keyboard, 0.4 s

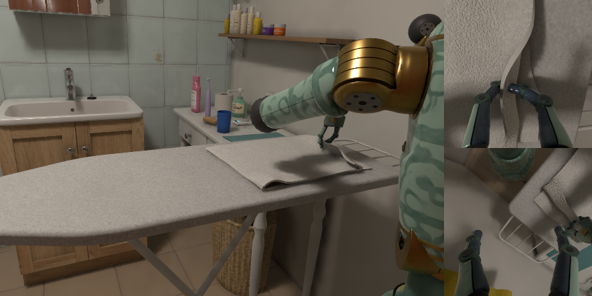R 456 141 787, 0 100 0, -94 0 34, 83, tips 0 -50 96, 0 49 97. L 318 285 907, -5 99 16, 95 -1 32, 0, tips 0 -7 88, 0 -16 100. Camera 1195, 2 33 95, 100 -5 0

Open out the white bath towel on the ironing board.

L> a14 r16 s6 i1 q6 l4
